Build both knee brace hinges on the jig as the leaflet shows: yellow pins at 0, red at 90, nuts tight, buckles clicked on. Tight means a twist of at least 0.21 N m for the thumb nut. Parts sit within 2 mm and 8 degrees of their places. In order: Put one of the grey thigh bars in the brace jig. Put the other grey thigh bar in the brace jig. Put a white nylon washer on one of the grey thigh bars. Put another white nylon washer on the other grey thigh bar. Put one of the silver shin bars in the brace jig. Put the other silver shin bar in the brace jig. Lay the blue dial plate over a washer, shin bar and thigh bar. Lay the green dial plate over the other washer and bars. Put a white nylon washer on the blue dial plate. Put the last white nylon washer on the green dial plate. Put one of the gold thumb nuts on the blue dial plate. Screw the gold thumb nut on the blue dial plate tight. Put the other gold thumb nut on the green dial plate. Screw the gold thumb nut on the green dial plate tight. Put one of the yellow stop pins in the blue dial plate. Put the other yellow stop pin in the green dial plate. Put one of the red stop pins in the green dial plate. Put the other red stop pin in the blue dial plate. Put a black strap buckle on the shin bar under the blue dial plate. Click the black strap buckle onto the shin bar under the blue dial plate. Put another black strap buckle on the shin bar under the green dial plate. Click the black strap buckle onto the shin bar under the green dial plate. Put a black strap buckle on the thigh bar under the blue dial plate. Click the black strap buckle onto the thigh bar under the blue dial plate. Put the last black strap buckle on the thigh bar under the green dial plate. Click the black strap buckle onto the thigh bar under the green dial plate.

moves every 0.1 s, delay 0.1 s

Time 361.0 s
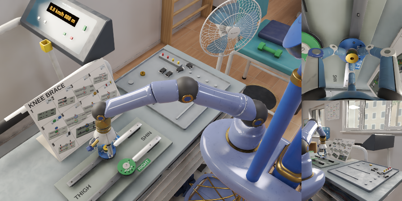C546 R454771436499600500450499586033t500475632i522512633m479513633e531685442

R500500500500470500500
R500500500500470500500
R500500500500469500500
R500499500500469500500
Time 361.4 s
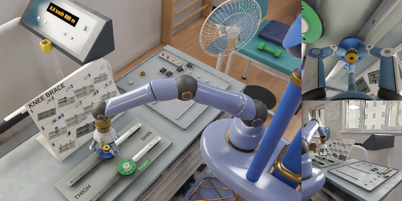C546 R453772436499600500416499555033t500475632i522512633m479513633e531685444

R501499500500470500500
R501500500501470500500
R500500500501470500500
R500500500500470500500
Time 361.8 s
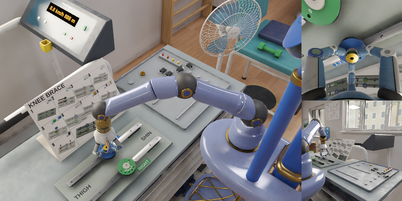C546 R453772437499600500401499511033t500475632i522512633m479513633e530685447

R500500500500475500500
R500499500500486500500
hold
hold
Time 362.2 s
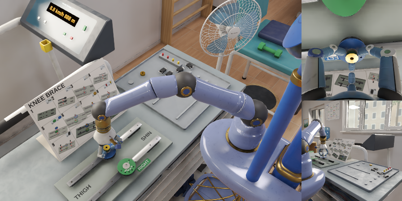C546 R452772436499600500403499476033t500475632i522512633m479513633e530686448

hold
R500500500
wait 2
Rt500502501i498499500m501499500
Rt500505501i495498500m504497500
Rt500505500
Rt500504500i495498500m504498500
